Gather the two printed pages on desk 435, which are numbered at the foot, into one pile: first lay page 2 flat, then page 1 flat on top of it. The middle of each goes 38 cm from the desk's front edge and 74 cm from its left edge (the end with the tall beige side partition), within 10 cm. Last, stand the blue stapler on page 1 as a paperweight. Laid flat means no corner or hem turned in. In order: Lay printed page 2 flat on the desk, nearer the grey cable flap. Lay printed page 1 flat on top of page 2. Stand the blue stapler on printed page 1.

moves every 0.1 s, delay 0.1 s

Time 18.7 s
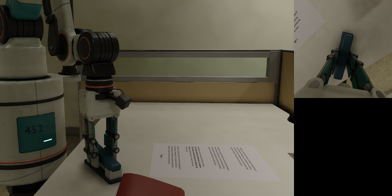C511 R472568417500600501417500445032e440411451

hold
hold
R498494500
R498486501499500500500
R498479501
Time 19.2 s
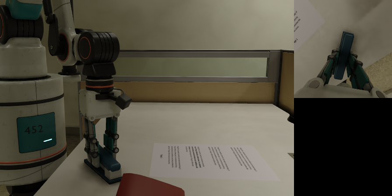C511 R472567417500600501417500445029e439410452

R499476501
R499481500
R499491500
hold
hold
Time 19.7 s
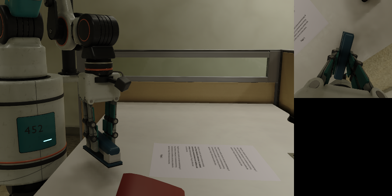C511 R472558417499600500417500445029e434404458

R499498501
R507498503
R521498507
R536497511
R546497514
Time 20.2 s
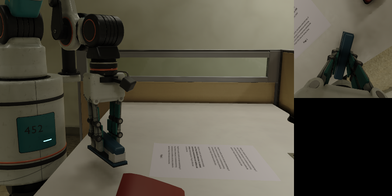C511 R476559419499600500417499445029e436404459

R550498515
R551498515
R551497514
R551497514
R551497515
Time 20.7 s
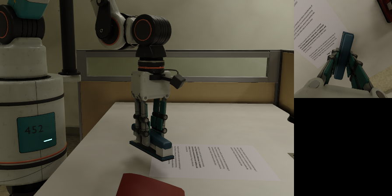C511 R504558426498600500417499445029e448409465

R551497515
R551499515
R550501514
R541509511
R525520507
